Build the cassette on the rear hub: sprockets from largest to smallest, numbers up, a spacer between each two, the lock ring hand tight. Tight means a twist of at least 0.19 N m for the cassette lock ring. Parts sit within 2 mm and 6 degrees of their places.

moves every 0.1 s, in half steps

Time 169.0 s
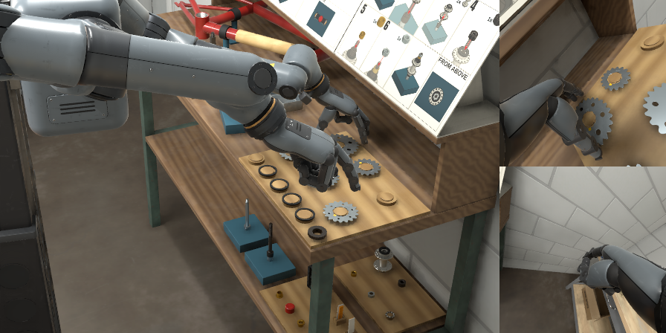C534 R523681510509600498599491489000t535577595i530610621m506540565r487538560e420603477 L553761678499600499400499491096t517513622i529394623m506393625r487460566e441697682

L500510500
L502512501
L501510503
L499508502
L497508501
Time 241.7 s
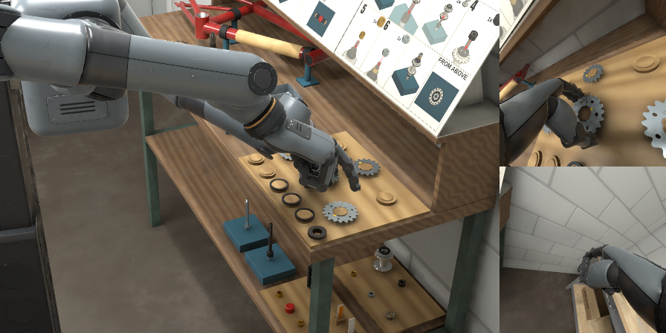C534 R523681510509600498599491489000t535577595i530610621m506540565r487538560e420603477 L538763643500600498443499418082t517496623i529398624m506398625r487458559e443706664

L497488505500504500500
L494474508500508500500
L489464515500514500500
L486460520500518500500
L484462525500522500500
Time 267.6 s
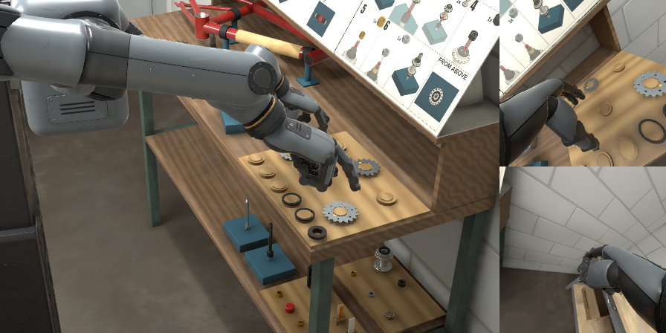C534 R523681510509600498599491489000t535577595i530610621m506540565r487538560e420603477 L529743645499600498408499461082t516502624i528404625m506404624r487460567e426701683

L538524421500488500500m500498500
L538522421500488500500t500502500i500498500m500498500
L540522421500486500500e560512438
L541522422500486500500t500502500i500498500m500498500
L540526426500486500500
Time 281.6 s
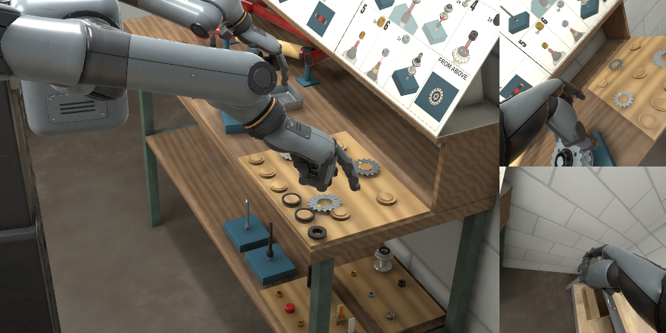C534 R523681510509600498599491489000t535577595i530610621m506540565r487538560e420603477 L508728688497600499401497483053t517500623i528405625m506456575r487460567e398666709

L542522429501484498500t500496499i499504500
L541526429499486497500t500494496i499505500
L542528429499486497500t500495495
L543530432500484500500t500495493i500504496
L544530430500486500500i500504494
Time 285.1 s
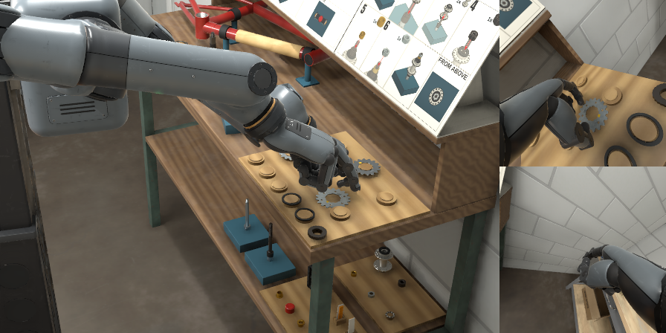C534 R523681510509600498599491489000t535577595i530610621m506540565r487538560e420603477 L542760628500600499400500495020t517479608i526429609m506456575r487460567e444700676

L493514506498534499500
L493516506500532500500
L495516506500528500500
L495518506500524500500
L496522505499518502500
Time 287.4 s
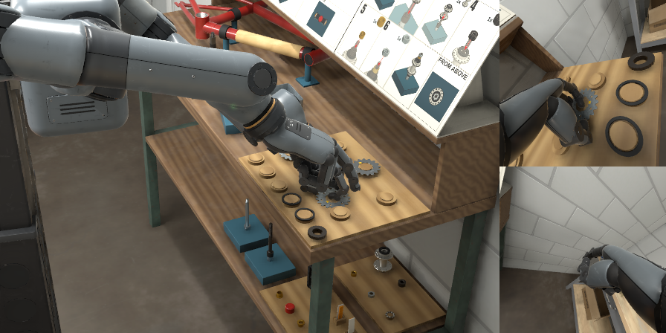C534 R523681510509600498599491489000t535577595i530610621m506540565r487538560e420603477 L540768629499600499404500527012t517474607i526435608m506456575r487460567e444695683

Li500504500
Lt500498500i500504500
Lt500497500i500504500
Lt500496501i500504501
Li500504501
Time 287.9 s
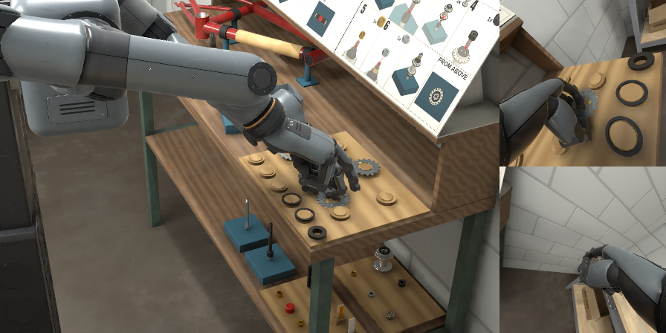C534 R523681510509600498599491489000t535577595i530610621m506540565r487538560e420603477 L540768629499600499404500527007t517471608i525440609m506456575r487460567e444695683

L499502502t500500499i500501500
L499500502t501497498i500502497m500500497r500500497
L499498502
L499492502t501496499i500504498m500500497r500500497
L499486502t500496499m500500497r500500497
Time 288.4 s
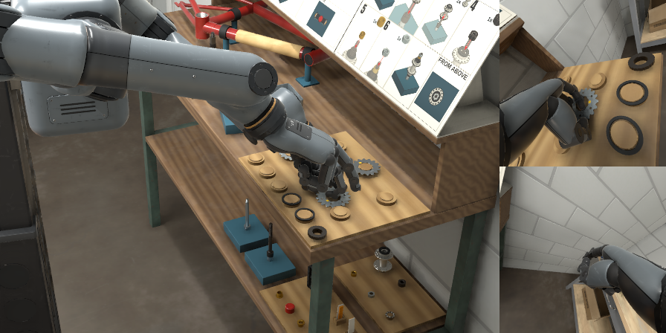C534 R523681510509600498599491489000t535577595i530610621m506540565r487538560e420603477 L539767630499600499404499527007t518471607i525439609m506456571r487460563e444695683

L500484500m500500497r500500497
L500490500m500500497r500500497
hold
Lm500500497r500499498
hold
L498498499e504494506
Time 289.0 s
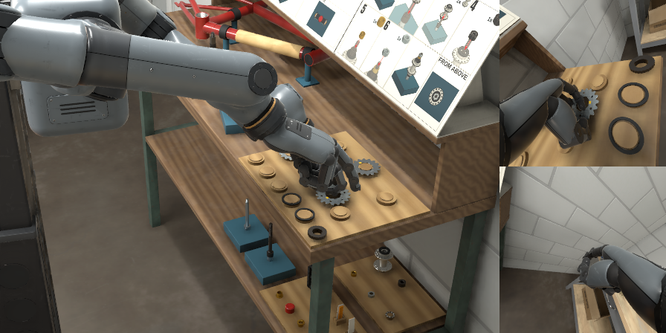C534 R523681510509600498599491489000t535577595i530610621m506540565r487538560e420603477 L539766630499600499404499527007t517471607i525439609m506456566r487459559e444694684

L496488503500502500500m500499499r500499499
L495476511
L491466518500504500500
L486460524500506500500
L482456533498506499500
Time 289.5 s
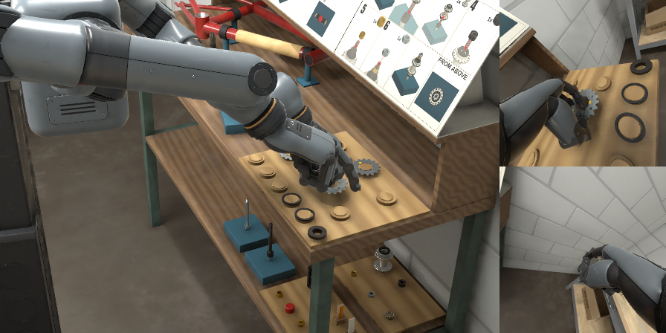C534 R523681510509600498599491489000t535577595i530610621m506540565r487538560e420603477 L538760632499600499404500529007t517471607i525439609m506455565r487458558e443690690

L476456542498508499500
L473458547499508502500
L472460549499508502500
L474462550500510500500
L472464551500510500500
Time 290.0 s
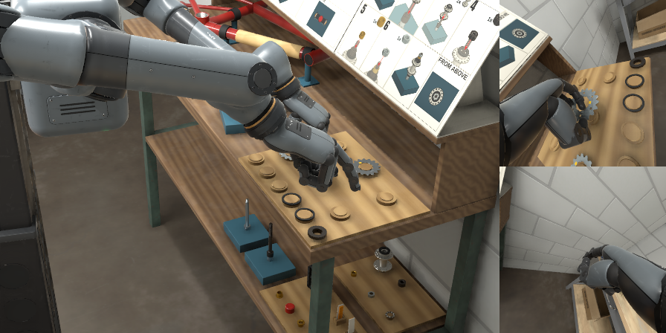C534 R523681510509600498599491489000t535577595i530610621m506540565r487538560e420603477 L531747646500600498407500537007t517471607i525439609m506455565r487458558e435678703

L469466552499510502500
L469468552499510502500
L470470554499510502500
L470472554499510502500
L470474554500512500500
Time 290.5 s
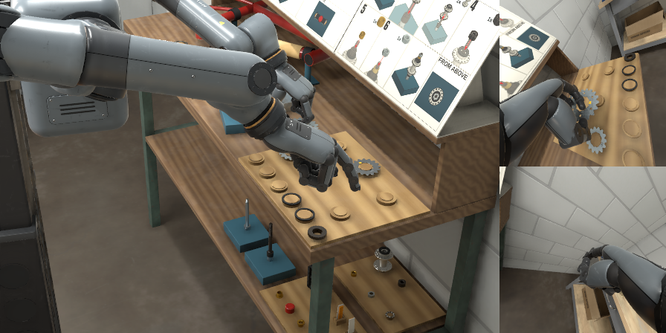C534 R523681510509600498599491489000t535577595i530610621m506540565r487538560e420603477 L523739659499600498411500545007t517471607i525439609m506455565r487458558e427661711

L469476556500512500500
L469476556499510502500
L471474552499510502500
L470474554501510503500
L469476556501510503500t500498500i500502500
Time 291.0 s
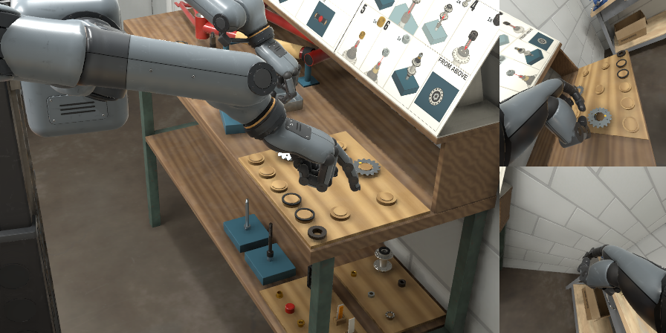C534 R523681510509600498599491489000t535577595i530610621m506540565r487538560e420603477 L514732676499600498416500555002t518468606i525443607m506455565r487458558e420644715

L468478558499512502500t500500501i500500502m500501509r500502508
L468480558499512502500t500497501i500503502
L468484558499510502500t500496501i500503501r500501507
L468490558499512502500t500495500i500505500
L470494559499512502500t500496500m500500501
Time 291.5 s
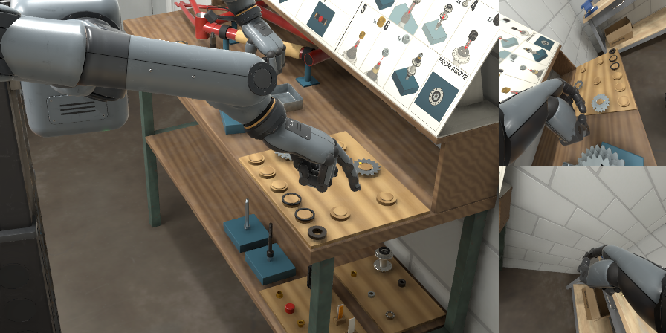C534 R523681510509600498599491489000t535577595i530610621m506540565r487538560e420603477 L506727692498600498422499563000t518464608i524447609m506456574r487460567e414635715

L470498559500512500500t500496500
L468502558500512500500t500496500i500501500
L465504559499512502500t500496500
L466506562499512502500t500499499i500503499m500500499r500500499
L467510560499510502500t501497498i500505497m500500497r500500497e502498501
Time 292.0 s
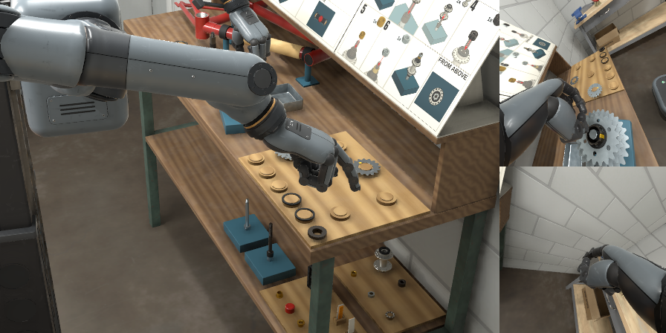C534 R523681510509600498599491489000t535577595i530610621m506540565r487538560e420603477 L497727709498600498430500571000t517460608i524448609m506456575r487460567e411633714

Re503498499 L470516550499508502500
L475520539502508501500m500500497r500500497
L484522525502506501500m500500497r500500497
L490518515m500500497r500500497
L495512506m500500497r500500497
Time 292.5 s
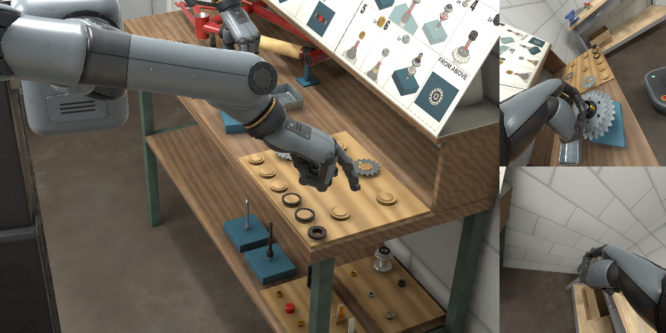C534 R523681510509600498599491489000t535577595i530610621m506540565r487538560e420603476 L492732718497600498434499575000t517460607i524450609m506456570r487460562e412635715

Lm500500497r500500497
Lm500500497r500499498
hold
L500498500m500499498r500499499
L502486496500496500500t500499499i500501499m500500501r500500501
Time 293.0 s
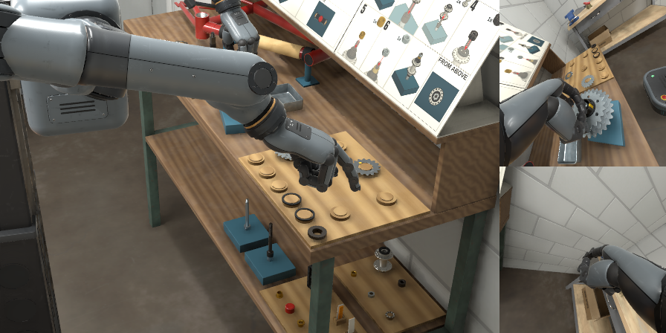C534 R523681510509600498599491489000t535577595i530610621m506540565r487538560e420603476 L491733718497600499434499575000t517460607i524450609m506456566r487459559e412636715

L504474491500490500500t500500499i500498500m500500506r500501505
L510476483500482500500t500507500i501490500
L515482478500476500500t500502500i500496500m500500506r500500506
L519490474500472500500t500506500i500493500m500500504r500500504
L522494473500468500500t500503500i500497500m500500503
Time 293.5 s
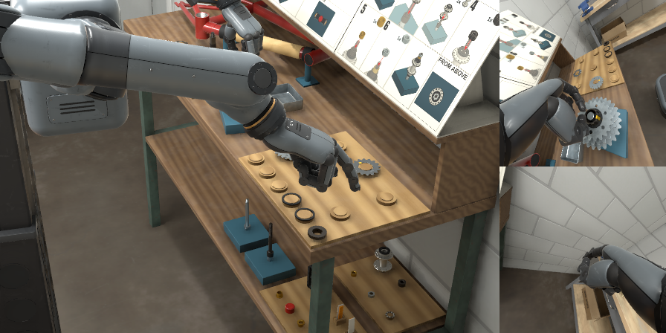C534 R523681510509600498599491489000t535577595i530610621m506540565r487538560e420603476 L495728714497600498422499562000t517464607i525443609m506456573r487460566e410630714

L520496472500468500500t500508501i501492500
L520496472501468498500t500502500i500498500
L519496469501468498500t500506501i500494501
L519496469501468498500t500503500i500498500
L521496470500468500500t500508501i501492500
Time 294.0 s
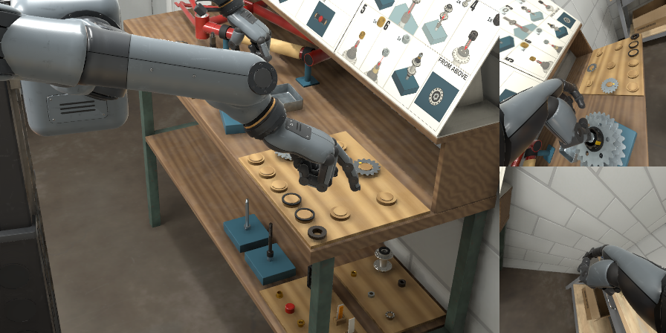C534 R523681510509600498599491489000t535577595i530610621m506540565r487538560e420603476 L499727706498600498408499539009t517471608i526436609m506456575r487460567e408627713

L522498468500468500500t500505500i500498500
L519500469500468500500t500506500i500495500
L519502469501468498500t500502500i500499500
L521508470501468498500t500506500i500493500
L521514470501468498500t500503500i500498500
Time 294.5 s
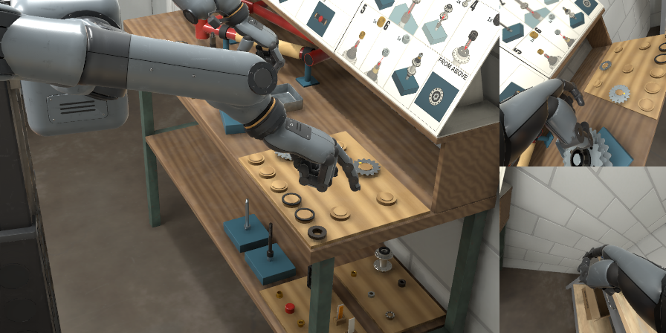C534 R523681510509600498599491489000t535577595i530610621m506540565r487538560e420603476 L505727697498600498400498507020t517479608i526429609m506456575r487460567e408632714

L520520472501466498500t500505500i500494500
L519526474500466500500t500501500i500498500
L520530472500468500500t500506503i500493503
L521534470501468498500t500505505i500496504
L521534470501468498500t500506505i500494505
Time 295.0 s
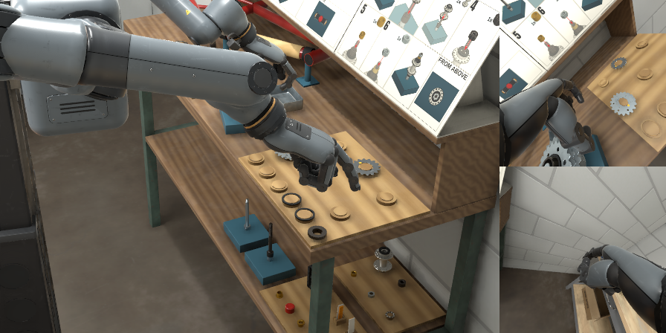C534 R523681510509600498599491489000t535577595i530610621m506540565r487538560e420603476 L511734689499600498403499476032t517487611i527421612m506456575r487460567e411650714

L522534468500468500500t500508509i500491510
L522534468502468501500t500512511i501490511
L520532467502468501500t500514508i501490508e534568481
L520532467500468500500i500492503
L521532470500468500500
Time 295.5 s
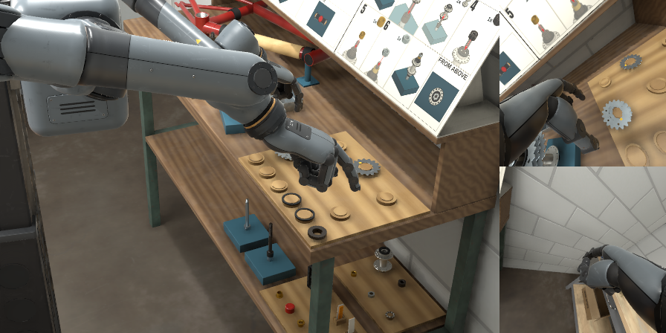C534 R523681510509600498599491489000t535577595i530610621m506540565r487538560e420603476 L517744680500600497415498447056t516503623i528406625m506456575r487460567e419670709

L520536472502468501500
L518540471502468501500
L516544472501472498500
L514546476501476498500
L510542483502482501500
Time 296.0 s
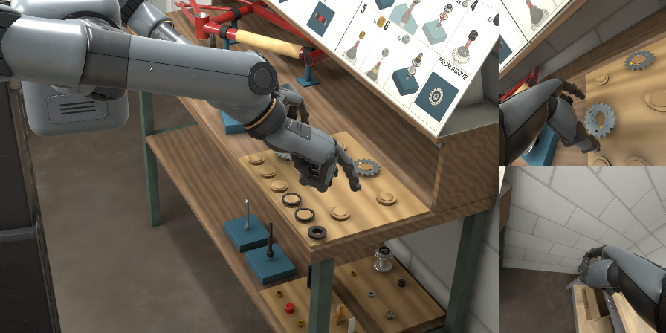C534 R523681510509600498599491489000t535577595i530610621m506540565r487538560e420603476 L521754673500600498431499427058t516504623i528403625m506456575r487460567e428686699

L508536488502490501500e520520481
L504522495500496500500
hold
hold
hold
hold
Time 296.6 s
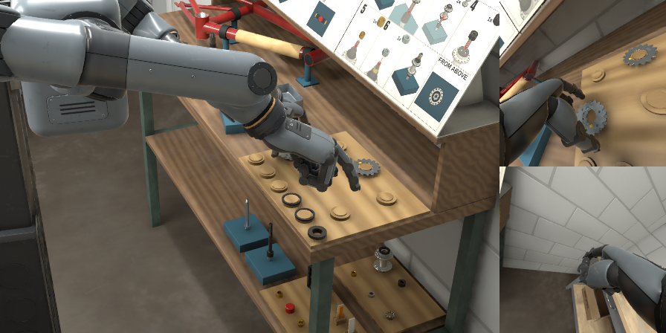C534 R523681510509600498599491489000t535577595i530610621m506540565r487538560e420603477 L523760671500600498437498423058t516504623i528403625m506456575r487460567e430689696

hold
Lt500502500i500497500m500500508
Lt500505500i501494500m500492528
Lt500507499i501494500m500465545
Lt501506499i501494499m500443539
Lm500453520
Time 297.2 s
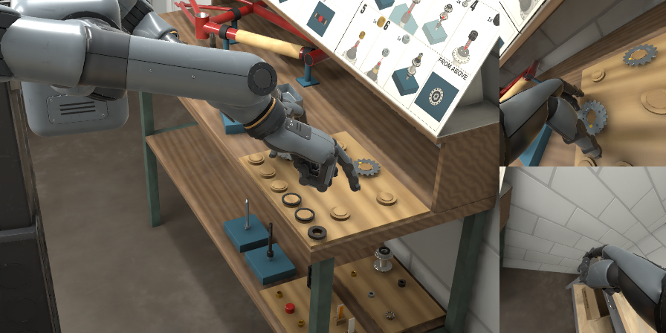C534 R523681510509600498599491489000t535577595i530610621m506540565r487538560e420603476 L522760671500600498437498423091t517512622i529395624m506413625r487460567e430689696

Lm500472502
Lm500487499
hold
Lt500499500i500503501m500502500
L501504498t500494502i499509502m500505500
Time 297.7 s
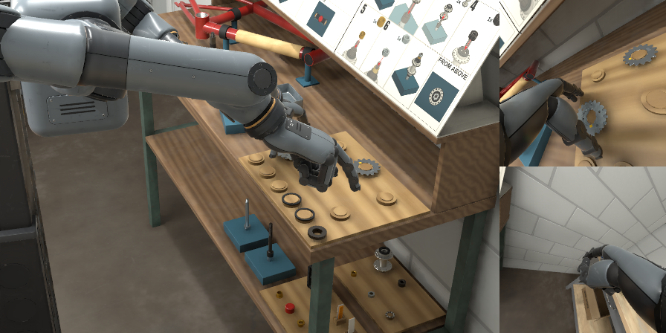C534 R523681510509600498599491489000t535577595i530610621m506540565r487538560e420603476 L523760671500600498437499423096t517512622i529396624m506397624r487460567e430689696

L502508496t500492501i499508501m500505500
L502512496t500494501i500502500m500501500
L501514498t500492501i500500501m500502500r500500499
L500514500t499499500i500501500m500503500r500500501
L500512500t499497500i500504500m500502500r500500499
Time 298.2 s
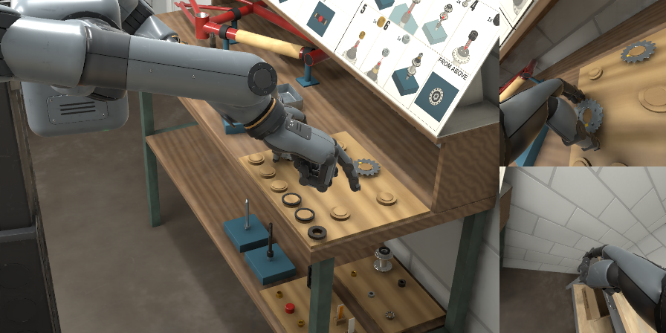C534 R523681510509600498599491489000t535577595i530610621m506540565r487538560e420603476 L523763670500600498437498423084t517503624i528403626m506401624r487460567e431690695

L500508500t500495501i500504500m500503501r500500497
Lt500502500i500499499m500501500r500500501
L498504499r500500501
Lt500503499i500499500m500501500r500500502
Lt500497499i499505500m500506500
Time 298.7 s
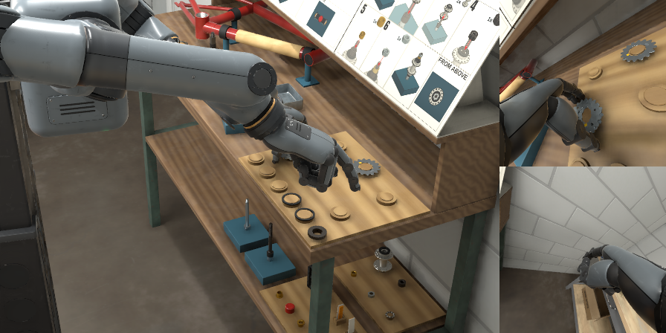C534 R523681510509600498599491489000t535577595i530610621m506540565r487538560e420603476 L523764670500600499437499423084t517503624i528403625m506402624r487460567e431690694

Lt500496500
Lt500495500
Lt500494500i500505500m500506501
Li500505500
Lt500501500i500501500m500506500
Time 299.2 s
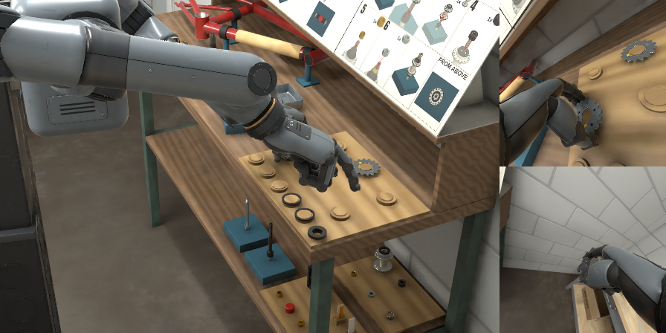C534 R523681510509600498599491489000t535577595i530610621m506540565r487538560e420603476 L523764670500600499437499423072t517497623i528410625m506407625r487460567e431690694

Lt500501500m500505500
Lm500505500
Lm500505500
hold
Lm500501500
Lt500495500i500502500m500501500r500500499
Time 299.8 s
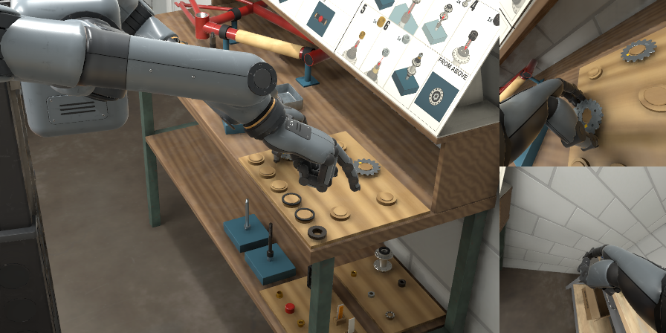C534 R523681510509600498599491489000t535577595i530610621m506540565r487538560e420603476 L523764670500600499437499423072t517499623i528410625m506410624r487460567e431690694

Lt500491500i500504500m500503500r500500497
hold
Li500505500m500505500r500500497
L499502502r500500497
L500500500r500500497
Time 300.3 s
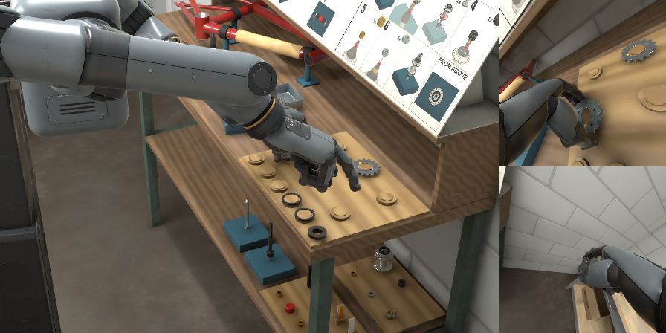C534 R523681510509600498599491489000t535577595i530610621m506540565r487538560e420603476 L523764670500600499437499423069t516496623i527411624m506410624r487460563e431690694

L500500500r500500497
hold
L500498500r500499498
L500496500
hold
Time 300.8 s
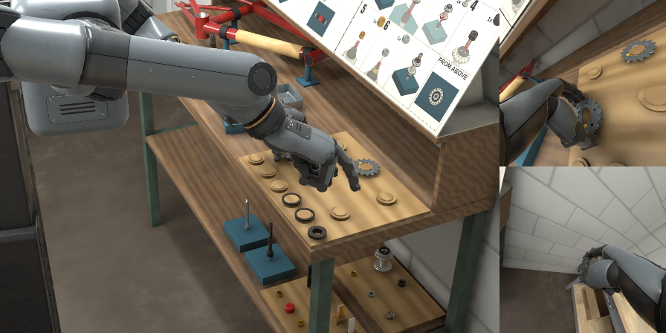C534 R523681510509600498599491489000t535577595i530610621m506540565r487538560e420603477 L523764670500600498437499423069t516497623i527411624m506411624r487459559e431690694

L500496500t501492501r500499499
hold
hold
hold
hold
L499498502t500489500i500505500m500505500r500500499
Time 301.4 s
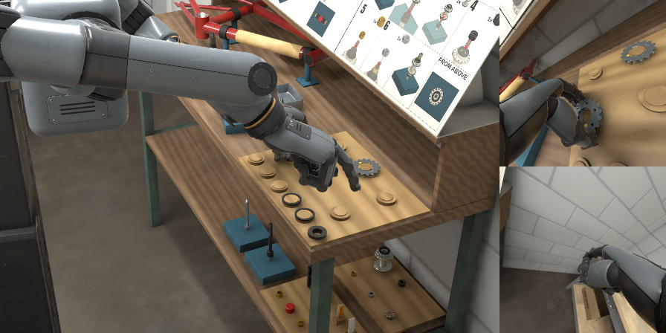C534 R523681510509600498599491489000t535577595i530610621m506540565r487538560e420603477 L523763670500600498437498423069t517497624i527411624m506411624r487458558e431690695

Lt500488500i500506500m500506500
L500498500r500499499
Lt501490500i499508501m500505500
Lt502490500m500504500
hold
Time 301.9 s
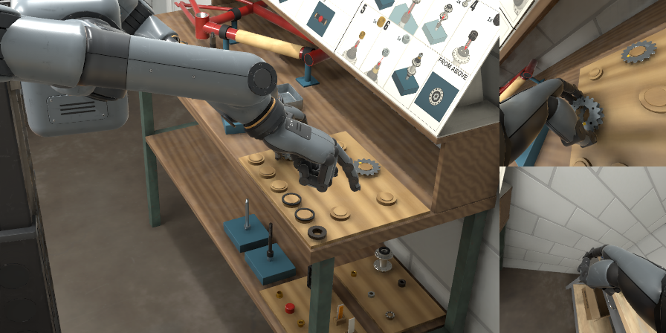C534 R523681510509600498599491489000t535577595i530610621m506540565r487538560e420603477 L523763670500600498437498423061t516493624i527413625m506419624r486457557e431690695

L502498501t502489500i499509500
hold
L500498500
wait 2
L500502500
L500504500
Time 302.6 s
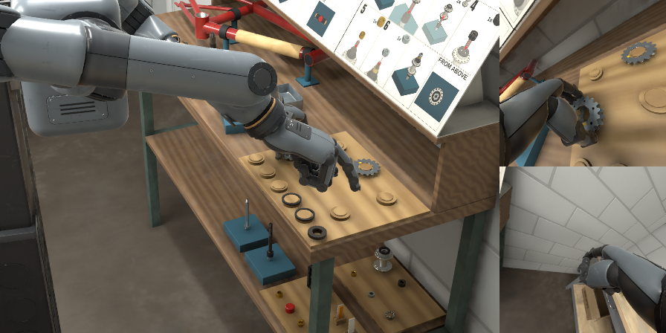C534 R523681510509600498599491489000t535577595i530610621m506540565r487538560e420603476 L523763670500600498437499423060t517493624i527414625m506419624r486457557e431690695

L498504499
L498504499
hold
Lt501491500i500506500
L500500500t500497500i500502500m500501500
Lt500501500i500499500m500499500
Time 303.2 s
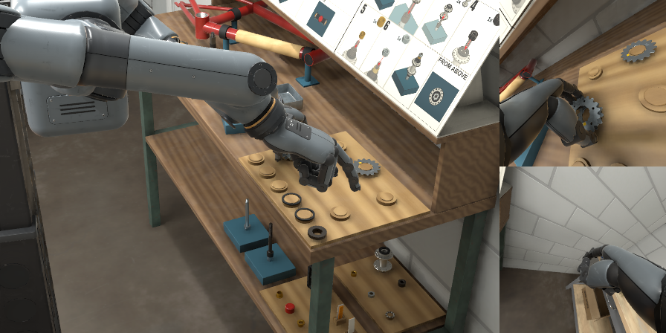C534 R523681510509600498599491489000t535577595i530610621m506540565r487538560e420603476 L523764670500600498437498423060t516493624i527413625m506419624r486457557e431690694

Lt500501500i500499500m500498500
Lt500502500i500498500m500497500
hold
Lt500502500i500498500m500497500
Lt500505500i500495500m500491500r500501503
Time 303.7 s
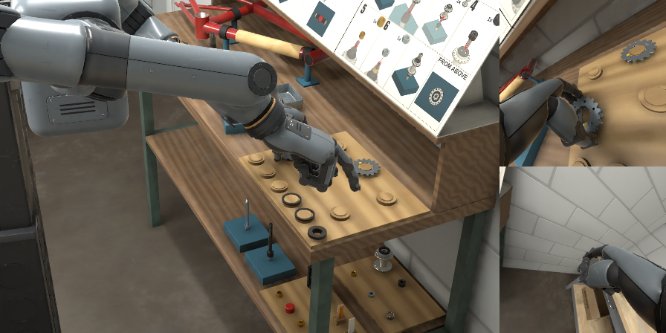C534 R523681510509600498599491489000t535577595i530610621m506540565r487538560e420603476 L523764670500600498437498423067t516496624i527411625m506416624r486457557e431690694

Lm500491500r500501505
Lt501502500i500498500r500501505
Lt501502500i500498500m500496500r500501505
Lt500504500i500496500m500494500r500501504
Lt500504500r500501504
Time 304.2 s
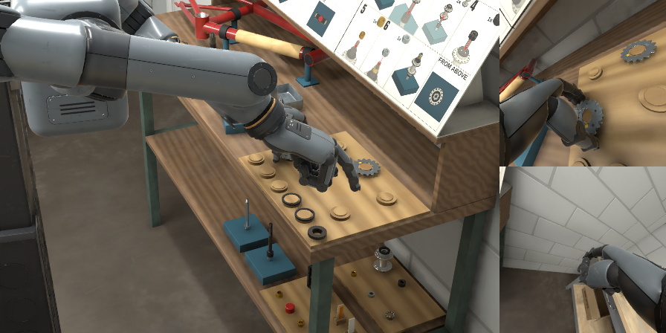C534 R523681510509600498599491489000t535577595i530610621m506540565r487538560e420603476 L523764670500600498437499423081t517502624i528405625m506405624r487459564e431690694

hold
Li500499500
hold
hold
L498500499502500496500
L498502499504498495500
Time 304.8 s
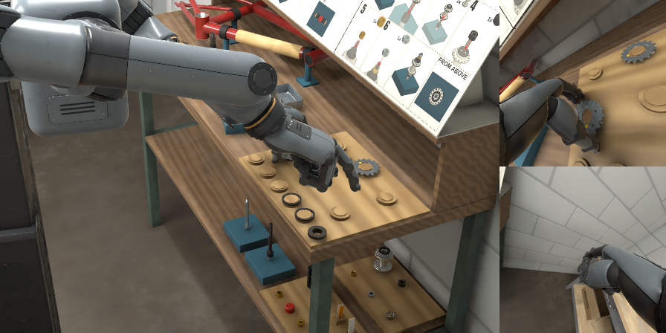C534 R523681510509600498599491489000t535577595i530610621m506540565r487538560e420603476 L523764670501600499437500423086t517505624i528402625m506402624r487459567e430690694

L498502499
hold
hold
Lt500496500i499506500m500506500
hold
Lt500496500i500505500m500506500
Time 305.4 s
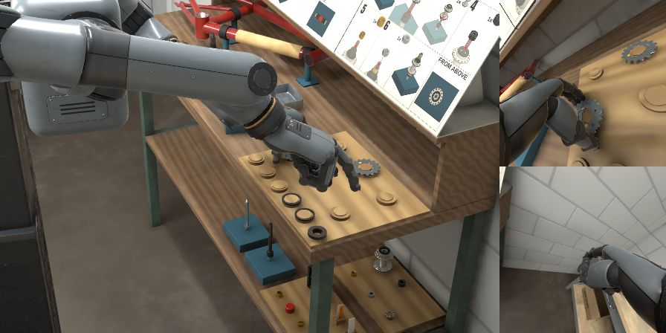C534 R523681510509600498599491489000t535577595i530610621m506540565r487538560e420603476 L523764670502600500437501422077t517501624i528408625m506407624r487459567e430691694

Lt500496500i499505500m500505500
Lt500496500i499505500m500505500
Lt500496500i499505500m500505500
Lt500501500i500500501m500505500
Lt500497500i500502500m500501500
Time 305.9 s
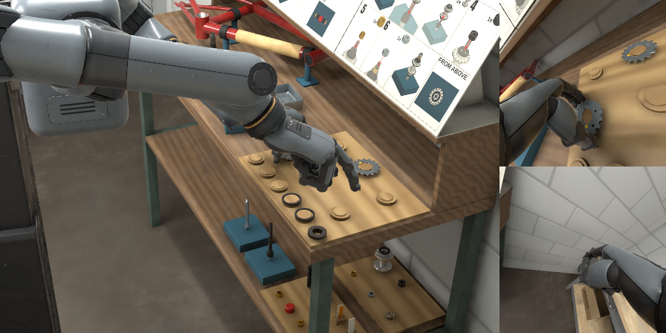C534 R523681510509600498599491489000t535577595i530610621m506540565r487538560e420603476 L523764670502600500437501422071t517499624i527411625m506412624r487459567e430691694

Lt500492501i500503500m500501500r500500497
hold
Li500503500m500503500r500500497
Li500504500r500500497
Lr500500497
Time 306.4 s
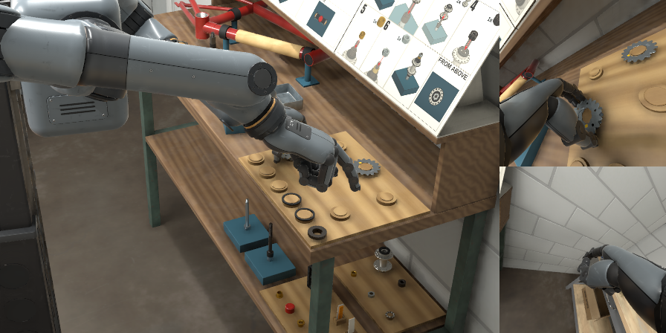C534 R523681510509600498599491489000t535577595i530610621m506540565r487538560e420603476 L523764670502600500437501422069t517498624i527412625m506412624r487459562e430691694

Lr500500497
hold
Lr500499498
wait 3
L500498500
L500496500
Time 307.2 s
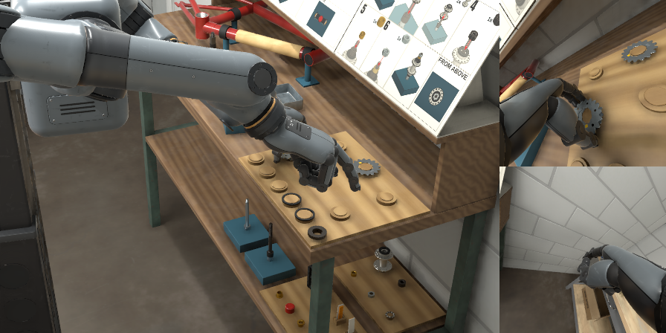C534 R523681510509600498599491489000t535577595i530610621m506540565r487538560e420603476 L523764670502600500437501422069t517498624i527412625m506412624r487458559e430691694

hold
hold
L500498500
L499496502
L499494502
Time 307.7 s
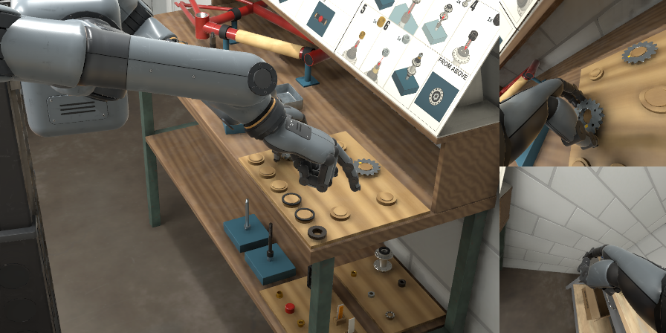C534 R523681510509600498599491489000t535577595i530610621m506540565r487538560e420603476 L523763670502600500437501422069t517498624i527412625m506412625r487458559e430691694

L500494500
L500496500
hold
L500498500
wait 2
L499494502
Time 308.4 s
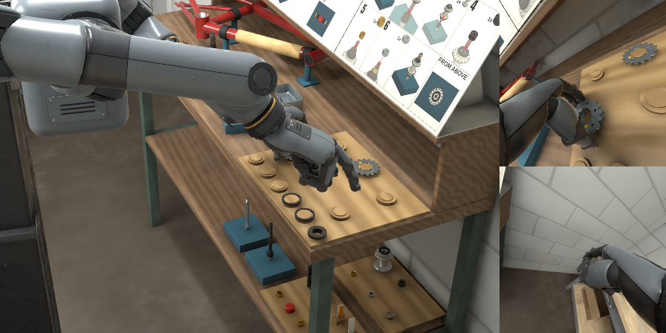C534 R523681510509600498599491489000t535577595i530610621m506540565r487538560e420603476 L523762670502600500437501422069t517498624i527412625m506412625r487458559e430690694

L498488504500502500500
L496482505
L496480505500502500500
L495476506500504500500t501494500r500499499
L494474508e494480517
